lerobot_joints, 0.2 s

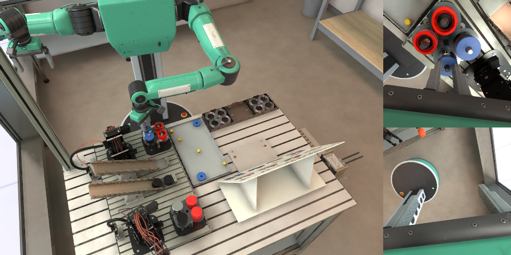R joints 110 98 -76 135 -67 116 -139, 293 -449 1169, -1 -1 -100, 0 -100 1, 110. L joints 78 12 -87 97 -102 92 -49, 513 -58 940, 0 0 -100, 72 -69 0, 21. Torso joints 661. Base. Camera 1331 -14 1926, -61 12 -78, 21 98 -1
{"right_j1.pos": 109.6, "right_j2.pos": 98.4, "right_j3.pos": -75.7, "right_j4.pos": 134.5, "right_j5.pos": -67.1, "right_j6.pos": 116.1, "right_j7.pos": -139.0, "right_grip.pos": 100, "left_j1.pos": 78.1, "left_j2.pos": 11.6, "left_j3.pos": -87.0, "left_j4.pos": 96.8, "left_j5.pos": -101.8, "left_j6.pos": 91.7, "left_j7.pos": -49.1, "left_grip.pos": 19, "t1.pos": 661.3, "forward.pos": 0.0, "left.pos": 0.0, "turn_left.pos": 0.0}

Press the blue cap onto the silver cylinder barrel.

{"right_j1.pos": 109.4, "right_j2.pos": 98.1, "right_j3.pos": -75.9, "right_j4.pos": 134.1, "right_j5.pos": -67.3, "right_j6.pos": 116.1, "right_j7.pos": -139.2, "right_grip.pos": 100, "left_j1.pos": 77.1, "left_j2.pos": 11.4, "left_j3.pos": -87.9, "left_j4.pos": 95.9, "left_j5.pos": -102.6, "left_j6.pos": 90.7, "left_j7.pos": -49.6, "left_grip.pos": 19, "t1.pos": 660.2, "forward.pos": 0.0, "left.pos": 0.0, "turn_left.pos": 0.0}
